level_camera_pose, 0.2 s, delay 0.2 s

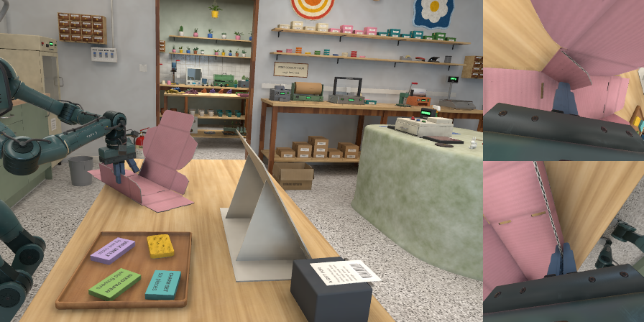R -402 391 1199, 3 99 10, -72 9 -69, 2. L -403 408 1388, 54 83 -15, 52 -46 -72, 0. Base. Camera 1244, 1 24 97, 100 -5 0
R399598550503599510428509431002 L399602597554583485552454428000 B500500500

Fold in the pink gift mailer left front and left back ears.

R399600550501600509428507431000 L381600604549580465548442434000
